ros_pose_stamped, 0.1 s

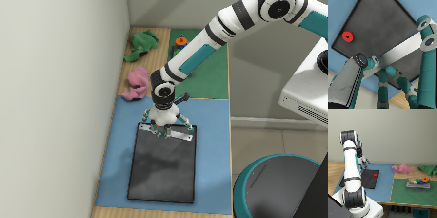R 463 448 137, 0 0 -100, -33 94 0, 14, tips 0 -15 147, 89 -29 145, 7 13 147, -7 13 147, -89 -29 145. Camera -72 1106 1307, 40 -49 -78, -80 -60 -3
pose: {position: {x: 0.4633, y: 0.4476, z: 0.1375}, orientation: {x: 0.167, y: -0.986, z: 0.000, w: 0.002}}
gripper: {position: 0.0142}
thumb: {thumb_x: 0.0000, thumb_y: -0.0151, thumb_z: 0.1472}
index: {index_x: 0.0891, index_y: -0.0288, index_z: 0.1449}
middle: {middle_x: 0.0070, middle_y: 0.0133, middle_z: 0.1467}
ring: {ring_x: -0.0072, ring_y: 0.0133, ring_z: 0.1469}
little: {little_x: -0.0885, little_y: -0.0288, little_z: 0.1447}

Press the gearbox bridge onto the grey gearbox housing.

pose: {position: {x: 0.4797, y: 0.4180, z: 0.1373}, orientation: {x: 0.120, y: -0.993, z: 0.001, w: -0.001}}
gripper: {position: 0.0000}
thumb: {thumb_x: 0.0000, thumb_y: -0.0012, thumb_z: 0.1392}
index: {index_x: 0.0897, index_y: -0.0289, index_z: 0.1446}
middle: {middle_x: 0.0016, middle_y: 0.0024, middle_z: 0.1402}
ring: {ring_x: -0.0016, ring_y: 0.0022, ring_z: 0.1401}
little: {little_x: -0.0886, little_y: -0.0290, little_z: 0.1446}
